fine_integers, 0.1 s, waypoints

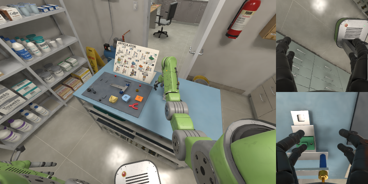R 615 -302 67, 0 0 -100, 55 84 0, 73, tips 19 -45 146, 18 44 146, -18 45 146, -18 -44 146. L 202 462 87, 0 0 -100, 0 -100 0, 126, tips 18 74 147, 18 -74 147, -18 -74 147, -18 74 147. Base. Head -10 50. Camera 108 -14 694, 63 -11 -77, -17 -98 0
61511,-30211,6707,8955,30086,29,7279,1857,-4458,14606,1842,4421,14649,-1842,4458,14630,-1842,-4446,14647,20223,46179,8658,31414,2,-36,12610,1842,7400,14657,1842,-7408,14653,-1842,-7408,14653,-1842,7408,14654,0,0,0,-1739,8774

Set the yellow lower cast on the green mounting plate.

61345,-27441,7383,9092,30121,-19,7320,1856,-4490,14606,1842,4455,14646,-1842,4551,14627,-1842,-4498,14646,20216,46246,8622,31407,2,-15,12610,1842,7402,14656,1842,-7410,14652,-1842,-7410,14652,-1842,7410,14652,-22,-25,-3,-1648,8779
